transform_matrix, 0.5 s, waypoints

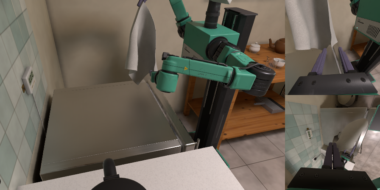R 416 7 442, 50 17 -85, -87 7 -49, 2. L 374 149 184, -17 -93 -33, -98 18 0, 40. Camera 657 911 598, -23 -80 -55, -96 26 2
right matrix: 0.025 -0.868 0.496 0.416 -0.982 0.071 0.174 0.007 -0.186 -0.492 -0.851 0.442; gripper: 0.002
left matrix: -0.064 -0.983 -0.173 0.374 -0.324 0.184 -0.928 0.149 0.944 -0.004 -0.330 0.184; gripper: 0.040

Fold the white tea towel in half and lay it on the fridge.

right matrix: 0.025 -0.867 0.497 0.416 -0.982 0.071 0.174 0.007 -0.186 -0.493 -0.850 0.443; gripper: 0.000
